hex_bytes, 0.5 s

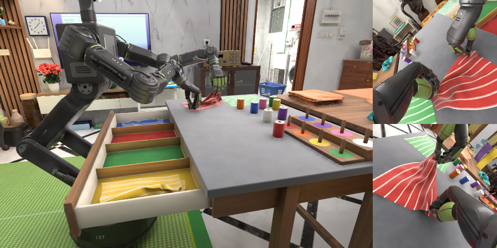R 27 281 1061, 0 100 0, 98 0 20, 0, tips 14 43 124, 21 51 126, 4 50 125, -13 51 121, -28 53 109. L 151 222 1164, 0 100 0, -20 0 98, 0, tips 16 -43 122, 21 -57 125, 4 -56 125, -13 -52 122, -27 -54 109. Base. Camera 1041, -1 33 94, 100 2 0

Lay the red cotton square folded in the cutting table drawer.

801801831800800800FFF80080080080080F800800800800800800800800800800800800800800800800FF1800800800800800800800800800800800800800800800800800800
